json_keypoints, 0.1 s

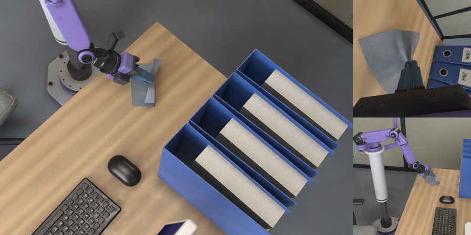R 385 314 56, 8 78 -63, 7 62 78, 2. Camera 874 277 1066, -33 11 -94, 6 99 9
{"arm": {"points": [376.3, 220.7, 130.7, 384.6, 306.8, 46.8, 386.1, 320.8, 64.2]}}

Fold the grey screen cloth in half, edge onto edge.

{"arm": {"points": [374.9, 202.5, 112.1, 384.6, 297.1, 38.0, 385.9, 310.0, 58.7]}}
